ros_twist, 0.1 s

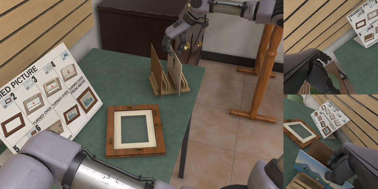R 485 -477 1018, 0 1 -100, 87 50 1, 18, tips 15 30 124, 22 63 125, 5 63 125, -12 64 121, -32 65 109. L 593 425 1119, 0 0 -100, -100 0 0, 96, tips 15 12 123, 26 -105 124, 5 -106 125, -16 -106 122, -40 -102 103. Camera 247 604 1667, 26 -74 -62, -94 -33 -1

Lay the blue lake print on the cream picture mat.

right_twist: {linear: {x: -0.001, y: -0.003, z: -0.022}, angular: {x: 0.00, y: 0.00, z: 0.00}}
right_gripper: {position: 0.018}
right_thumb: {thumb_x: 0.000, thumb_y: 0.000, thumb_z: 0.000}
right_index: {index_x: 0.000, index_y: 0.000, index_z: 0.000}
right_middle: {middle_x: 0.000, middle_y: 0.000, middle_z: 0.000}
right_ring: {ring_x: 0.000, ring_y: 0.000, ring_z: 0.000}
right_little: {little_x: 0.000, little_y: 0.000, little_z: 0.000}
left_twist: {linear: {x: 0.000, y: 0.000, z: 0.000}, angular: {x: 0.00, y: 0.00, z: 0.00}}
left_gripper: {position: 0.096}
left_thumb: {thumb_x: 0.000, thumb_y: 0.000, thumb_z: 0.000}
left_index: {index_x: 0.000, index_y: 0.000, index_z: 0.000}
left_middle: {middle_x: 0.000, middle_y: 0.000, middle_z: 0.000}
left_ring: {ring_x: 0.000, ring_y: 0.000, ring_z: 0.000}
left_little: {little_x: 0.000, little_y: 0.000, little_z: 0.000}
